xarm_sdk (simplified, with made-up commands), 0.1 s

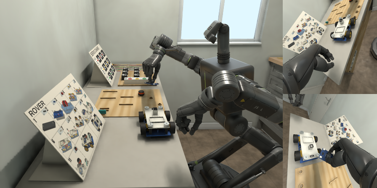R 467 31 210, 12 10 -99, 74 66 15, 4, tips 15 33 124, 16 59 125, 6 45 63, -10 43 56, -22 42 51. L 430 432 151, -1 0 -100, -64 77 0, 5, tips 15 -36 124, 24 -56 125, 6 -57 125, -10 -40 66, -21 -39 59. Base. Camera 720 1029 551, -18 -91 -38, -98 20 0
right.set_servo_cartesian([466.5, 30.7, 209.9, 171.2, 0.2, 131.7])
right.set_gripper_position(34)
right.move_thumb(15.1, 33.2, 124.0)
right.move_index(15.7, 59.1, 125.2)
right.move_middle(6.4, 44.9, 62.8)
right.move_ring(-9.9, 42.9, 55.6)
right.move_little(-22.0, 42.1, 50.5)
left.set_servo_cartesian([429.7, 431.9, 150.8, 179.7, -0.2, -140.0])
left.set_gripper_position(47)
left.move_thumb(14.9, -36.5, 124.3)
left.move_index(24.0, -56.2, 124.9)
left.move_middle(6.0, -57.4, 125.1)
left.move_ring(-9.6, -40.4, 65.9)
left.move_little(-21.4, -38.9, 59.4)
base.move(0.0, 0.0, 0.0)

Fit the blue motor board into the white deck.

right.set_servo_cartesian([466.1, 101.6, 197.5, 173.8, -0.2, 147.2])
right.set_gripper_position(0)
right.move_thumb(16.0, 43.7, 120.7)
right.move_index(17.3, 48.5, 121.5)
right.move_middle(6.4, 44.9, 62.7)
right.move_ring(-10.0, 43.1, 55.5)
right.move_little(-21.6, 42.1, 50.4)
left.set_servo_cartesian([430.1, 432.1, 151.3, 179.8, -0.2, -140.1])
left.move_thumb(15.0, -36.5, 124.3)
left.move_middle(6.0, -57.4, 125.0)
left.move_ring(-10.5, -39.8, 66.4)
left.move_little(-21.2, -38.9, 59.3)
base.move(0.1, 0.0, 0.0)
